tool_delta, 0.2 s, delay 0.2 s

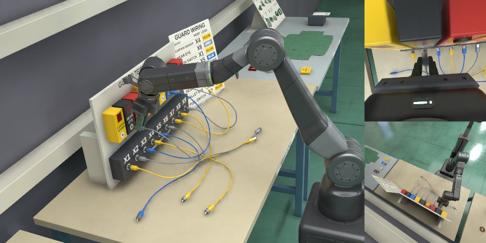R -216 698 1338, -33 93 16, 43 0 90, 15. Base. Camera 914, -5 46 89, 100 10 0

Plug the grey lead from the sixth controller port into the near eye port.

R514501505500500501485 B500500500
